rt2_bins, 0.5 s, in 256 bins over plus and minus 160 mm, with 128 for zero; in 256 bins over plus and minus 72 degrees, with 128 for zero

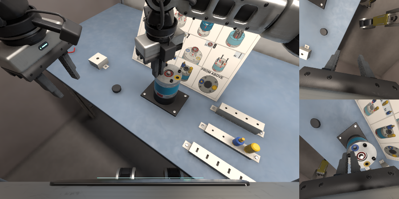R 401 -25 143, 2 -1 -100, 52 -86 2, 9. L 313 199 195, 0 0 -100, -93 36 0, 50. Base. Head 0 57. Camera 110 0 440, 54 0 -84, 0 -100 0

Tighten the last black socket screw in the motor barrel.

0 128 128 128 128 128 128 200 128 128 128 128 128 128 139 128 128 128 128 128
